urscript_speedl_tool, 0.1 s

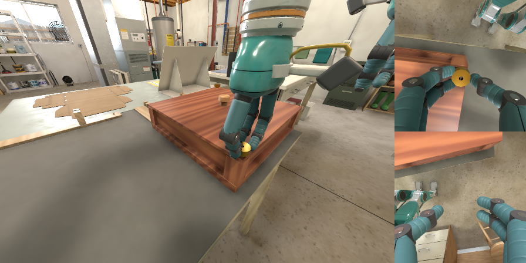R 319 48 258, 0 100 0, 83 0 55, 50, tips 0 -34 146, 12 33 147, -12 33 147. L 76 135 177, 0 100 0, -69 0 -72, 20, tips 0 22 145, 12 -15 147, -12 -14 147. Base. Head -30 32. Camera 250, 0 53 85, 100 0 0

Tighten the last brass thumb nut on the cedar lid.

speedl(in_tool([0.000, 0.000, 0.000, 0.00, 0.00, 0.00]), a=5) # right
rq_move(154) # right
set_thumb([0.000, 0.000, 0.000]) # right
set_index([0.000, 0.000, 0.000]) # right
set_middle([0.000, 0.000, 0.000]) # right
speedl(in_tool([-0.032, -0.012, 0.001, 0.00, 0.00, 0.00]), a=5) # left
rq_move(246) # left
set_thumb([0.000, 0.000, 0.000]) # left
set_index([0.000, 0.000, 0.000]) # left
set_middle([0.000, 0.000, 0.000]) # left
set_base([0.000, 0.000, 0.00])
set_head([0.00, 0.00])
